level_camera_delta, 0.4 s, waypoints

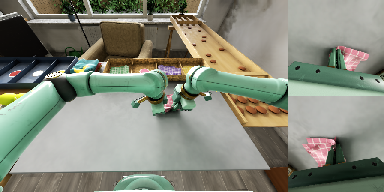R 152 420 256, -18 98 5, 10 7 -99, 4. L 66 420 242, 17 98 9, -12 -7 99, 2. Base. Head 0 52. Camera 1205, 0 78 62, 100 0 0

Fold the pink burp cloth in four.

R501500503500500500499 L499498503500500500498 E500500
